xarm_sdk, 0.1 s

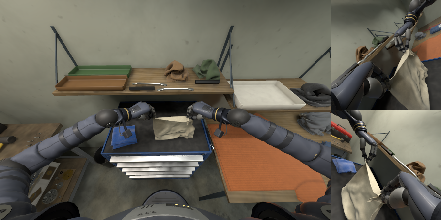R 487 -126 1189, 29 35 -89, 57 68 46, 0, tips 14 40 124, 21 53 126, 4 52 125, -13 47 122, -28 49 109. L 484 72 1189, 29 -35 -89, -57 68 -45, 0, tips 15 -46 121, 22 -57 126, 4 -50 123, -12 -50 122, -28 -52 109. Base. Head 0 49. Camera 128 0 1649, 66 0 -75, 0 -100 0
right.set_servo_cartesian([487.4, -126.0, 1189.1, 152.9, -0.2, 140.3])
right.set_gripper_position(0)
right.move_thumb(14.1, 40.0, 124.0)
right.move_index(21.0, 52.6, 126.3)
right.move_middle(4.3, 51.8, 125.1)
right.move_ring(-12.7, 46.7, 121.9)
right.move_little(-27.7, 48.9, 109.0)
left.set_servo_cartesian([484.4, 71.7, 1189.5, -153.0, -0.1, -140.2])
left.set_gripper_position(0)
left.move_thumb(15.1, -46.1, 121.5)
left.move_index(22.3, -57.2, 125.9)
left.move_middle(4.3, -50.0, 122.9)
left.move_ring(-12.2, -49.7, 121.5)
left.move_little(-27.8, -51.6, 109.5)
base.move(0.0, 0.0, 0.0)
head.move(0.1, 48.6)

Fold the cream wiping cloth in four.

right.set_servo_cartesian([514.8, -126.7, 1170.6, 150.9, 0.0, 139.6])
right.move_thumb(17.4, 61.0, 115.3)
right.move_index(19.6, 38.0, 120.1)
right.move_middle(4.6, 46.1, 122.2)
right.move_ring(-12.8, 46.9, 122.0)
right.move_little(-27.6, 49.4, 108.9)
left.set_servo_cartesian([512.0, 71.5, 1171.6, -150.9, 0.1, -139.2])
left.set_gripper_position(4)
left.move_thumb(17.1, -59.1, 115.5)
left.move_index(20.5, -43.7, 120.8)
left.move_middle(4.5, -49.7, 122.2)
